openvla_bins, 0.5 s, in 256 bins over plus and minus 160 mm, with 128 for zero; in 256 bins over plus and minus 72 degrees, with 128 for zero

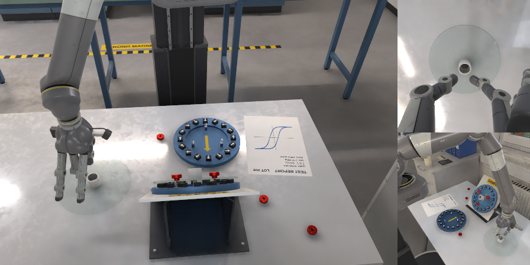R -342 101 1019, 0 72 69, -10 69 -72, 25, tips 0 -25 175, 30 125 157, 0 23 178, -30 125 157. Base. Camera 1600, 1 -73 -69

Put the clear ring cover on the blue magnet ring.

128 131 130 128 128 128 42 128 128 128 128 128 128 128 128 128 128 128 128 128 128 128
